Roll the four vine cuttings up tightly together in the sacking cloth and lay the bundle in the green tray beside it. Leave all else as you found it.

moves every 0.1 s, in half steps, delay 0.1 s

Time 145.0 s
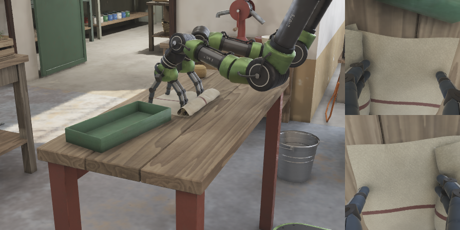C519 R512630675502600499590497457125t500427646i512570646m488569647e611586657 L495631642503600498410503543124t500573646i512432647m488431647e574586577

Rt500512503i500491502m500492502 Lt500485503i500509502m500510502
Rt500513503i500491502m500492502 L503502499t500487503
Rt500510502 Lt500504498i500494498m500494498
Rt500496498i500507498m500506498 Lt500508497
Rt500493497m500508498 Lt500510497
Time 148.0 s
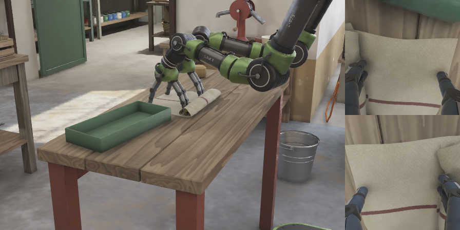C519 R512630675502600499590497457126t500425645i512574646m488574647e612586657 L496631642502600498410503543126t500575645i512426647m488427646e574586577

Rt500500501
hold
Li500498499
Rt500501500 L503502499
Li500498500
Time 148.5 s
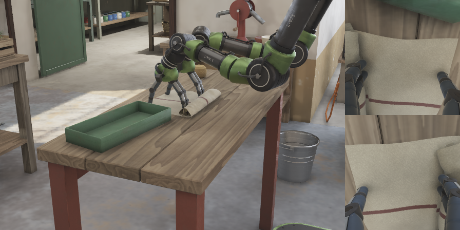C519 R512630675502600499590498457126t500425646i512574646m488574647e612586657 L496631642503600498410503543126t500575645i512426646m488427646e574586577

Ri500501500 Lt500499501
Li500499500
L503502499500500500500i500499500
hold
hold
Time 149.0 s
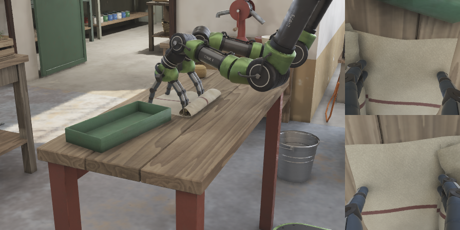C519 R512630675502600499590498457126t500425645i512574647m488574647e612586657 L496631642502600498410503543126t500575646i512426646m488427646e574586577

hold
Lt500499500i500499500
Rt500501501
hold
hold
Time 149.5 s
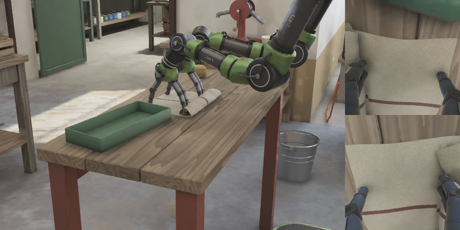C519 R512630675502600499590498457126t500425646i512574647m488574647e612586657 L496631642502600498410503543126t500575645i512426647m488427646e574586577

hold
Lt500499501
hold
Ri500500499 Li500499499
hold
Rt500501500
hold
R500500500t500503500i500498501m500499500 L500500500t500497501i500502501m500503501
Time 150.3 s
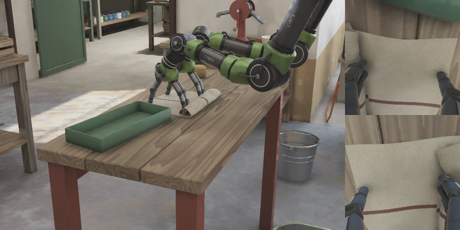C519 R512630675502600499590498457126t500425645i512573646m488574647e612586657 L496631642502600499410502543126t500575646i512426646m488427646e574586577

R497496501t500509503i500492503m500493502 L497496501t500488504i500510503m500510503
R494492504t500518505i500484504m500486504 L491492505t500479506i500517505m500517505
R486490507499500497500t500525505i500479504m500480504 L483490508499500497500t500476505i500518504m500518504
R477490512498500495500t500522504m500484503 L475490511498500495500t500480503i500514502m500514502
R500498500500500500500t500516501i500489501m500489501 L501498498500500500500t500487501i500509501m500509501
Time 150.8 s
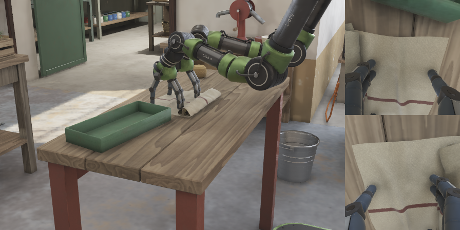C519 R510629676503600499590497457090t500447651i512554651m488555651e609585658 L493629643503600498410503543090t500552651i512445651m488446651e572585579

R509502495t500511499i500492499m500492499 Lt500491499i500506500m500506500
Ri500494499m500494499 L516502494t500493498i500505499m500505499
Rt500508498i500494499m500494499 Li500504499m500504499
Rt500508497i500493498m500493498 Lt500495498i500505498m500505498
Rt500484496i500511497m500512497 L500500500t500494497i500507498m500507498
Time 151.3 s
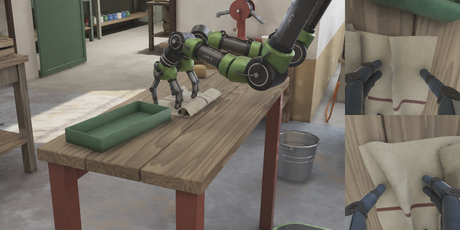C519 R511629676502600499590497457065t500461649i512543649m488544650e610585657 L495630642502600498410503543071t500542649i512454650m488454650e573585578

Rt500487497i500507497m500506497 Lt500492496i500508497m500508497
Rt500506498i500503498m500501498 Lt500506497i500500497m500500497
Rt500498499i500501499m500499499 Lt500516498i500490498m500489498
Lm500488499
hold
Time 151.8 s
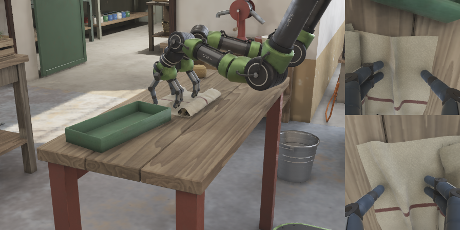C519 R511629676503600499590497457080t500452646i512549647m488549647e610585658 L494630642502600498410503543080t500549646i512452647m488452647e573585578

hold
Lt500501500
R502496501t500495500i500506500m500506500 L500496500t500505500i500495500m500495500
R499492502499500497500t500490500i500510500m500511500 L500492500499500497500t500513500i500486500m500487500
R497484503497500497500 L497484501
R494480504495500491500 L495480502497498492500
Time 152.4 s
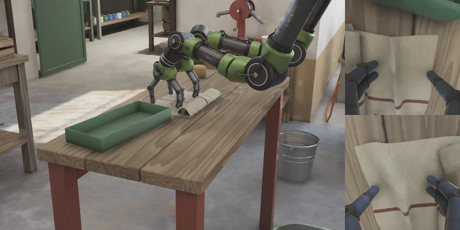C519 R511629676503600499590496457097t500442646i512557647m488557647e609585658 L494629643503600498410503543102t500560646i512441647m488441647e572585579

R491476505494500489500t500504500i500496500m500496500 L492478503496498489500t500493500i500506500m500506500
R489478506493500486500t500504500m500491500 L489480504493500486500t500488500i500511500m500511500
R489482506493500486500t500509500i500491500m500490500 L489484504491500485500t500488500i500511500m500511500
R486488507494500484500t500511500i500488500m500490500 L486488507492500483500t500488500i500511500m500511500
R486492507492500483500t500511500i500488500m500490500 L485492509492500483500t500488500i500511500m500511500
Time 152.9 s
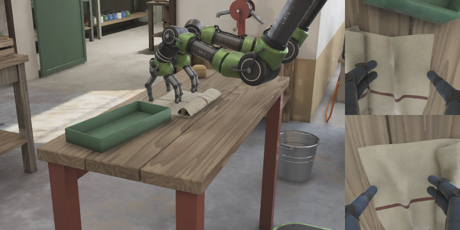C519 R508625677513599494590486458085t500448646i512550647m488550647e601581660 L492625643512599494410514542085t500551646i512449647m488449647e566581583

R490496507493500486500t500511500i500488500m500489500 L483496510493500486500t500488500i500511500m500512500
R494500504494500489500t500511500i500488500m500489500 L483498510494500489500t500488500i500511500m500512500
R497506501496500489500t500511500i500488500m500489500 L488502508496500489500t500488500i500512500m500512500
R498508499495500491500t500512500i500488500m500488500 L492506503495500491500t500488500i500512500m500512500
R498510499496500494500t500512500i500489500m500488500 L496510500t500493500i500512500m500512500
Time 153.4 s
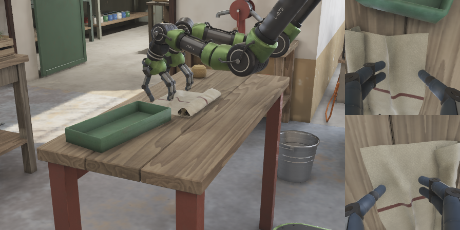C519 R507625678521597490588477458055t500463646i512534647m488535647e595576662 L489626645521597490412523541053t500534646i512464647m488465647e559576588

R498512499497500497500t500504499i500497499m500496499 L497512501498500495500t500495500i500506500m500505500
Rt500511497i500491498m500491498 L500510500t500496500i500506500m500505500
R500506500t500504499i500497499m500496499 L500506500t500495499i500503499m500503499
Rt500511498i500492499m500491499 Lt500490497i500507498m500508498
Rt500498501i500502501m500501500 Lt500499500i500501500m500501500
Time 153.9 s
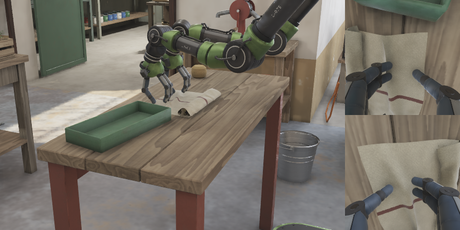C519 R506627678524597489587474459031t500476644i512524646m488524646e594575662 L488628645524596489413526541034t500526645i512474647m488474646e557574589

Ri500502501m500502501 Lt500502501
hold
Rt500498501
hold
R497498503 L500500500
R488498508 L497502501
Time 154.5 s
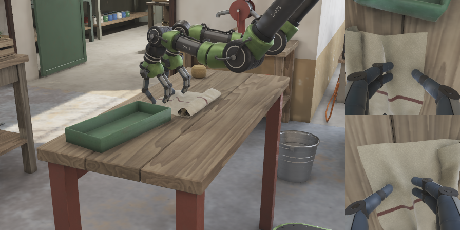C519 R506627678523597489587474459034t500474645i512525646m488525647e594575662 L488628645524596489413526541034t500526646i512475647m488475647e557574589

R480500511 L492506503
R477504512 L492508503
R481508509 L492510503
R486510507501500503500 L497510501
R489510504504500506500 L497508501501500503500
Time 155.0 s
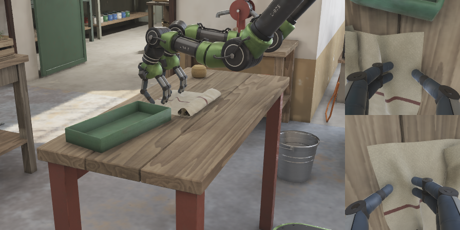C519 R502628680524596489587474459034t500474645i512525646m488525647e590572663 L487629646524596489413526541033t500525645i512475647m488475647e556573590

R495508502505500509500 L497508501t500502500
R495508502506500511500 L494508504502500505500t500503501
R495508502505500513500t500497501 L489506504503500508500t500505501
R495508502507500514500t500496501 L489506504506500511500
R497508503508500517500t500495501 L489508504508500517500t500507502
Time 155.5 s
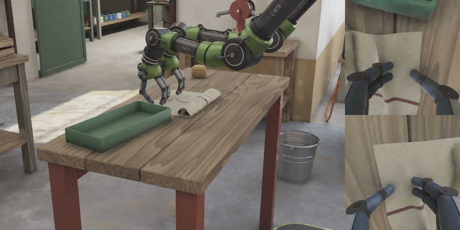C519 R500629681516598492589482458030t500477645i512525646m488525647e592574662 L485630647520597490412522541031t500523644i512475647m488475647e556573590

R497508503508500517500t500494501 L492508503511500520500
R497508503508500517500t500493502 L494510504511500525500t500507502
R497506501508500517500t500493502 L497510501511500525500t500507502
R500506500509500515500t500493502 L500510500510500522500
R503506499506500511500 L503510499507500514500t500507501
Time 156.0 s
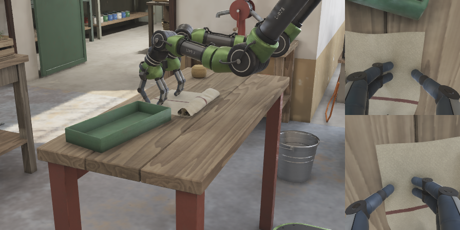C519 R499630681504600498590495457033t500475645i512525646m488525647e598578661 L483631648505600497409505542034t500526645i512475647m488475647e563579585

Rt500494501 L503508499
R503506499501500503500 L503508499501500503500t500505501
hold
Lt500502501
Rm500501500
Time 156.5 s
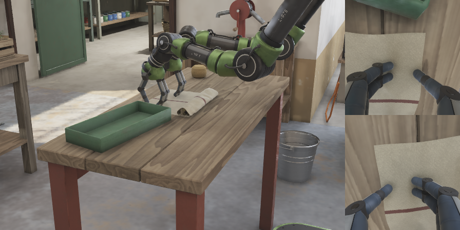C519 R499630681500600500590500457035t500472646i512525646m488524647e600580660 L482631648499600500409499542036t500528646i512475647m488475647e565580584

Rt500502500i500498500m500498500 Lt500497500i500502500m500502500
Rt500506498i500496499m500495499 L503506499t500493498i500505499m500505499
Rt500513496i500491498m500491498 Lt500487496i500510498m500510498
R503504499t500517495i500488497m500487497 Lt500483494i500513496m500513496
Rt500513496i500489497m500489497 Lt500487496i500511497m500511497
Rt500509497i500491498m500491498 Lt500491497i500509498m500508498
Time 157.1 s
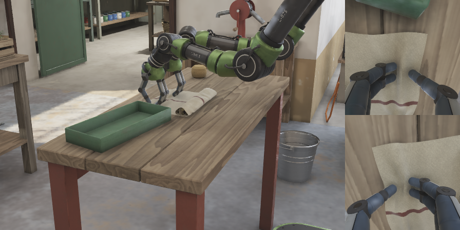C519 R499631682501600500590499457012t500486642i512515644m488515644e600580660 L483632648500600500409500542011t500514641i512485644m488486644e565580584

R501500498t500491504i500506503m500507503 Lt500497500i500504500m500504500
R501500498i500509504 L503500499t500501502i500500501m500500501
R503498499m500510503 L503498499t500503503i500499502m500499502
Rt500494502i500508502m500508502 Lt500502502m500500501
Rt500495502i500507502 Lt500500501i500500501
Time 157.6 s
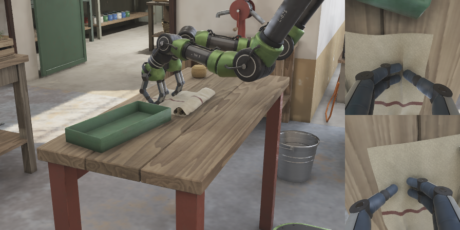C519 R499630681500600500590500457019t500481644i512517646m488518646e600580660 L483631648500600500409500542004t500511643i512490644m488490644e565580584

Ri500507502m500506502 Lt500498500i500501500m500501500
Rt500496502 Lm500502500
Rt500496501 Lt500500501i500500501m500500501
Rt500496501i500505501 Lt500502501
Li500499501m500498501
Rt500494501i500507501m500506501 Lt500502501
R503502499499500497500t500493501i500507501m500507501 L500496500499500497500t500504501i500496501m500496501
R503498499t500493501 L499490502t500505502i500495502m500495502
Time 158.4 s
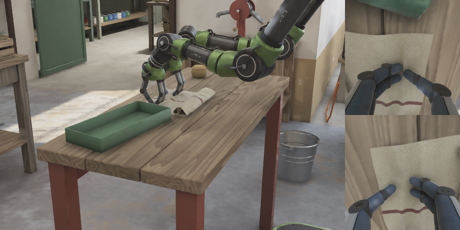C519 R499630682500600500590500457027t500478646i512522647m488522647e600580660 L483631648500600500409500542003t500511643i512491645m488491645e565580584

R497494503496500494500t500490500i500509500m500509500 L494486504498500495500t500514502i500486502m500486502
R489492506495500491500t500491500m500508500 L489486506497500492500t500514501i500486501m500486501
R486492507495500491500t500493500i500501499m500502499 L489490506495500491500
R487496505497500492500t500501500i500496500m500497500 L489494504497500492500t500505500i500494500
R492500503t500504500i500495500 L495500502
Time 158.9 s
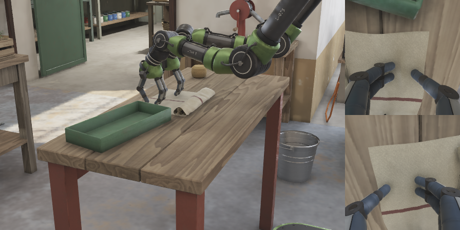C519 R497629682506600497590494457045t500468646i512529647m488530647e595576662 L481630649505600497410506542034t500527645i512475647m488475647e561577587

R497504501t500505500m500497500 L497504501
R502508501 L500508500
R503510499t500503500 L500508500
R504512500501500503500 L500508500501500503500
R504514500m500499500 L501510498
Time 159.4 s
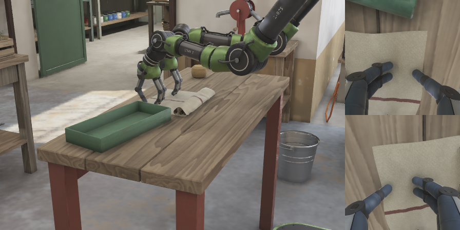C519 R496630683505600498590494457037t500473646i512526647m488527647e594576662 L480631649506600497410506542035t500526645i512474647m488474647e560576587

Rt500501500
R505514498
L501510498t500502501
hold
Lt500503502
L503508497t500504502
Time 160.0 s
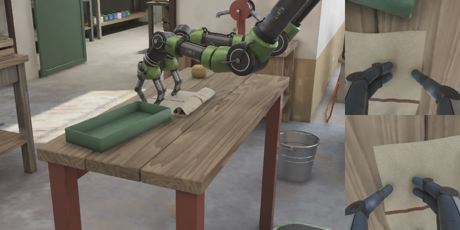C519 R496630683503600498590496457035t500474645i512526647m488526647e595576662 L480631649504600498409504542033t500525645i512474647m488474647e560576587

hold
Lt500505502
R507512499499500497500t500499501 L503510497500500500500
R508512497501500503500 L503510497502500505500t500506501
R508512497502500505500 L505510498505500509500t500506501
L503510497503500508500
Rt500501500i500498499m500498499 L503508497t500500501i500501500m500501500
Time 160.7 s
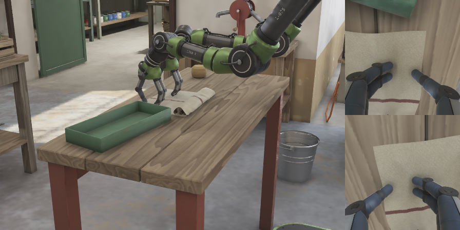C519 R496630683501600499590499457036t500473645i512526647m488526647e597578661 L480631649500600500409500542035t500527645i512474647m488474647e562578586

Rt500508498i500494499m500494499 Lt500491498i500506499m500506499
Rt500514495i500489497m500489497 Lt500484495i500511497m500510497
Rt500516495i500488497m500488497 Lt500482494i500513497m500512497
Rt500512496i500490497m500490497 Li500510498m500510498
R502506501t500508498i500493499m500493499 Lt500492498i500508499m500508499
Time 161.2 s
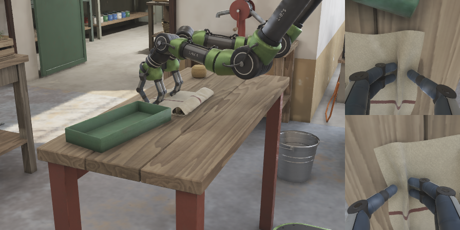C519 R497631683501600499590499457011t500487641i512515644m488515644e597578661 L480632649499600500409499542010t500512641i512485644m488485644e563579585

Rt500505499i500494499m500494499 Lt500495499i500506499m500506499
R501504498t500504500i500495500 Lt500496499i500505499m500505499
R501504498t500504500i500496500m500496500 Lt500496500i500504500m500504500
Ri500496500m500496500 L500502500t500496500i500504500m500504500
Rt500504499i500496500m500495500 Lm500504500
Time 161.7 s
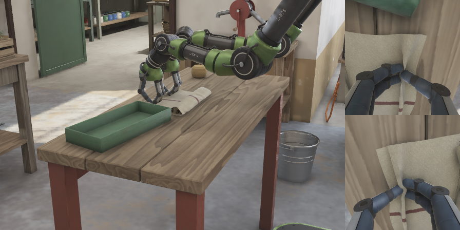C519 R496631683501600499590499457000t500494640i512508643m488509643e597578661 L480632649499600500409499542000t500505640i512492643m488492643e563579585

R503506499t500504499i500496500 L501504498t500495499i500505499m500505499
Rt500505499i500496499m500495499 Li500506499m500505499
Ri500496499m500494499 Lt500494498m500506499
Rt500506498i500495499 Li500506498m500506498
Lt500493497i500507498
Rm500493498 Lm500506498
Ri500494498
hold
Rt500507497 Lm500507498
hold
Lt500492497
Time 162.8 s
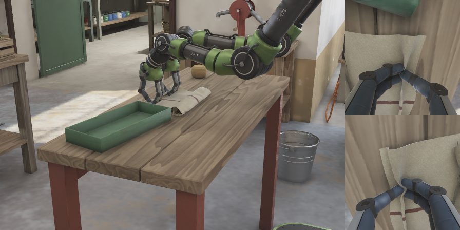C519 R497631683501600499590499457000t500494641i512506644m488507644e597578661 L480631649499600500409499542000t500505642i512493644m488493644e563579585

hold
Li500507497
Li500508497m500507497
R505500498502500501500 L503498497t500492496
R509490495 L506488496
R514474493502500505500 L511470496501500503500
R518456493505500509500m500493498 L514450493504500506500
R525442489506500511500 L522438490506500511500
R529436489507500514500 L528434486505500513500
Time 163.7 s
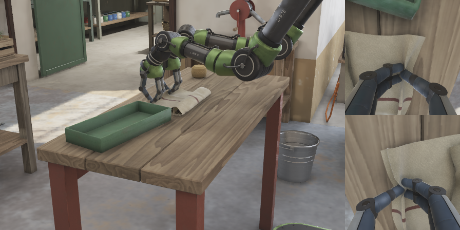C519 R499626682497600501590503457000t500494641i512506644m488507644e601581660 L482625648497600502409496542000t500505642i512493645m488493644e566581583

R534438487507500514500t500507497i500493498m500493497 L533434484507500514500
R538438484507500514500 L538438480507500514500
R542440479508500517500 L541442477508500517500
R547442477508500517500t500508497i500493497 L546446475508500517500
R555450474508500517500 L553452473508500517500
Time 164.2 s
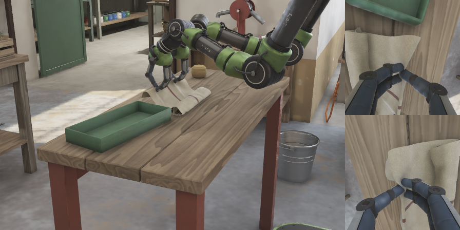C519 R505614679487599506590514458000t500494642i512506644m488506645e612586657 L488614645487599506410485542000t500505642i512493645m488493644e574586577

R561456472508500517500m500492497 L560458474508500517500
R565466472508500517500 L563468471508500517500
R568474471508500517500i500492497 L566476470508500517500
R568484471508500517500t500509496 L569482467508500517500
R568490469510500517500 L570488466508500517500
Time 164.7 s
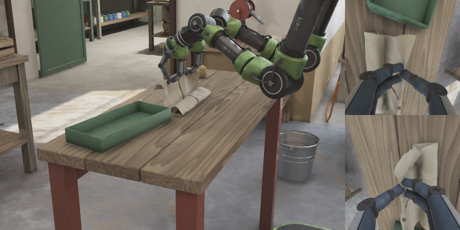C519 R517607673475596511587528459000t500494642i512506645m488506645e628591654 L500606640475596512413472541000t500505642i512493645m488493644e587591567

R569498467510500517500 L570498466507500518500
R569506467508500517500 L568508465507500518500
R567518468508500517500 L567520467508500517500
R566526470508500517500 L565526468508500517500
R561534470508500517500 L561536470508500517500
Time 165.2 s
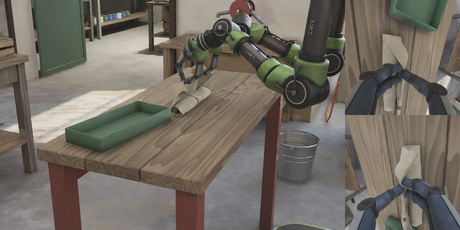C519 R531607667463591517583541461000t500494642i512506645m488507645e648593653 L514607634463591517417459539000t500505642i512493645m488493644e602593552

R557540471508500517500 L558544473508500517500
R553548473508500517500 L551550474508500517500
R550556476506500516500 L546554475509500515500
R544560480505500513500 L540556478507500514500
R536558483506500511500 L531556483506500511500
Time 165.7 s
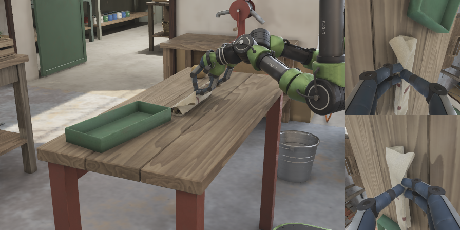C519 R541617662453586522577552463000t500494642i512506645m488507645e666592655 L524616628453585522423448536000t500505642i512493645m488493645e611592537

R527552488505500509500 L525550489505500509500
R519542491504498506500 L517542492
R512528497 L511528494
R508516497501500503500 L506516496501500503500
hold
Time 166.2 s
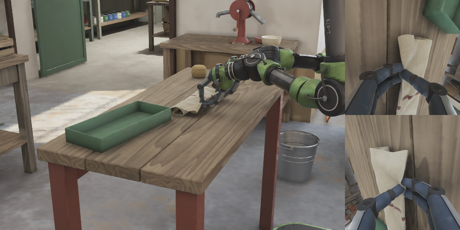C519 R546626660449582524575557465000t500494642i512506645m488507645e672590657 L528625627448582524425443534000t500505642i512493645m488493645e613590532

hold
R502498501500500500500
hold
hold
hold
